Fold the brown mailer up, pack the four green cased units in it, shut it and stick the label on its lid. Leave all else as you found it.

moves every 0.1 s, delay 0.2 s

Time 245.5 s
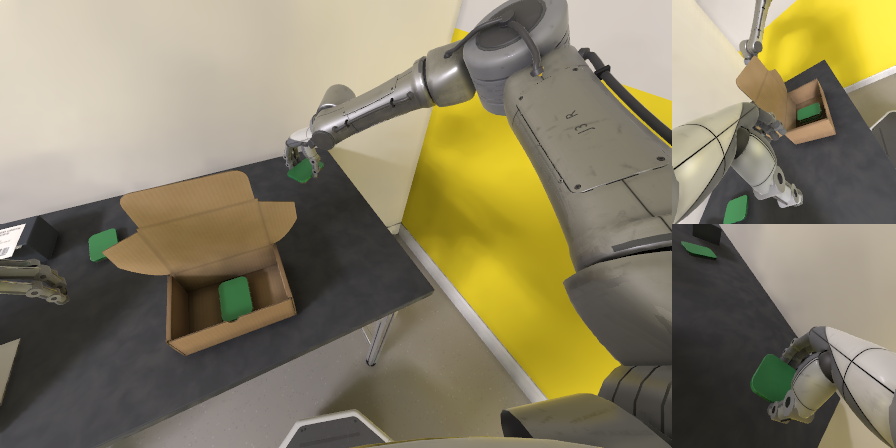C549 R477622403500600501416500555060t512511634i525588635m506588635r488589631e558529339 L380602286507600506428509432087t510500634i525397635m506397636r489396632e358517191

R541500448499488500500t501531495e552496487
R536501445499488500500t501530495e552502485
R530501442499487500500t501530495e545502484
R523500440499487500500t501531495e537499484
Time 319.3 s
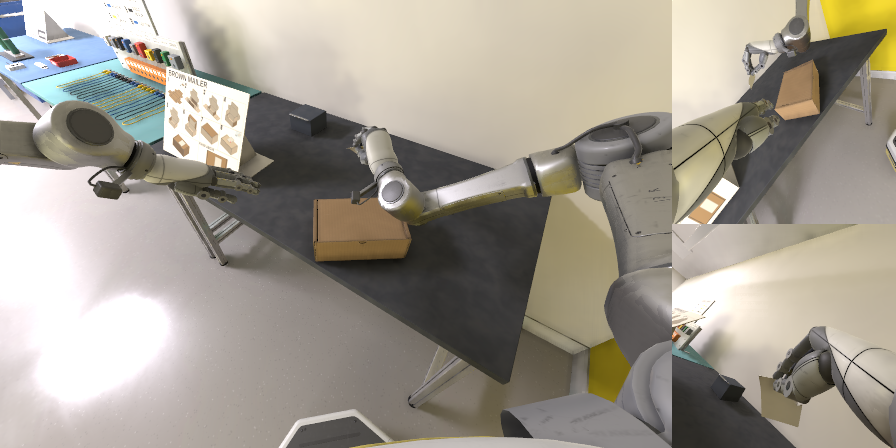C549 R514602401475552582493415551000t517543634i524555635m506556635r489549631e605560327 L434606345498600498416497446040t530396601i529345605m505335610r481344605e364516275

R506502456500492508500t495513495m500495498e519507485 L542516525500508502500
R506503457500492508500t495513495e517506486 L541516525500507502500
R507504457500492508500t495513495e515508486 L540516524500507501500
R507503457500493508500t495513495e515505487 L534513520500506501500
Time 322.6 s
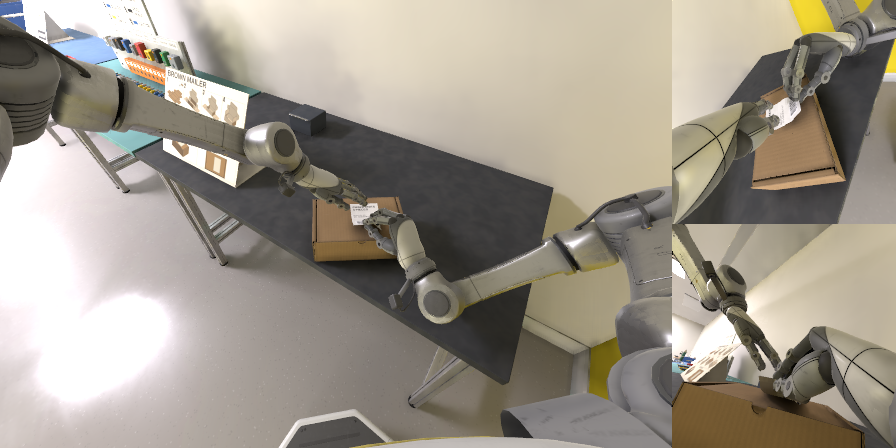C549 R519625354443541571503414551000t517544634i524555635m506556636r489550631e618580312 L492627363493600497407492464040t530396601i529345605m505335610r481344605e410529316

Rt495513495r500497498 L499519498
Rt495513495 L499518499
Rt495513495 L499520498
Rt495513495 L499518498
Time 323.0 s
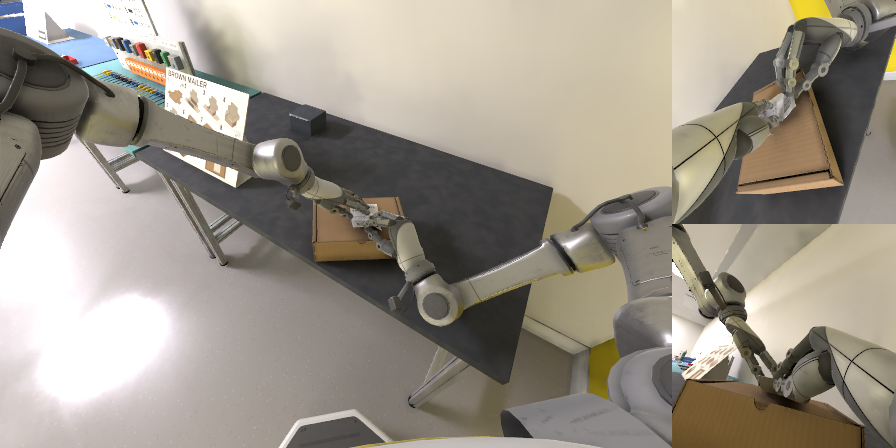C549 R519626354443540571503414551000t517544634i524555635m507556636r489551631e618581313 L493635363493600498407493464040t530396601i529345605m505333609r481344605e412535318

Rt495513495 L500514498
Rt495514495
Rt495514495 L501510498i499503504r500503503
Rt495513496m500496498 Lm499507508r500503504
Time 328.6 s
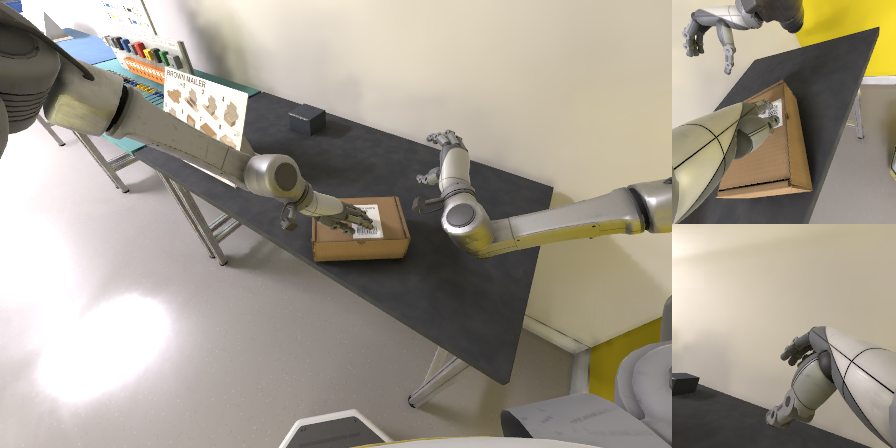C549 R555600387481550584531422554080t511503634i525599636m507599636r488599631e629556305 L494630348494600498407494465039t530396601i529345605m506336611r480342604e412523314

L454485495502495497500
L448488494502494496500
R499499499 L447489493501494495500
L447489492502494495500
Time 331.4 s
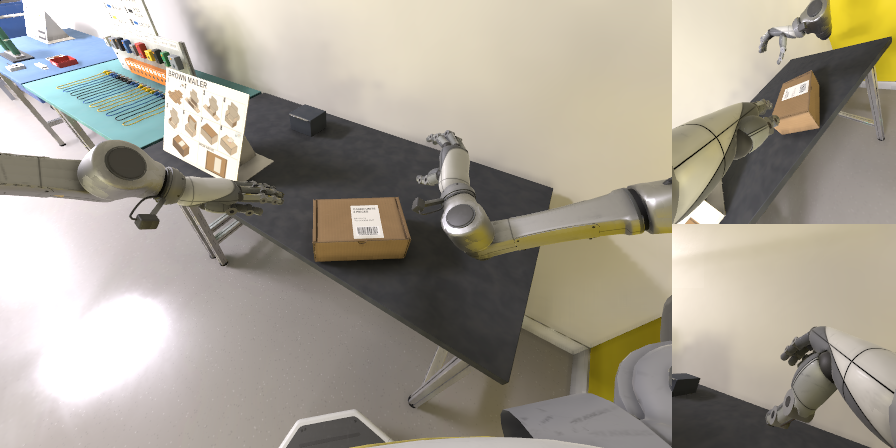C549 R555600387481550584531422554080t511503634i525599636m507599636r488599631e629556306 L444614343509599506416510447039t530396601i529345605m505335611r481343605e362525278

done
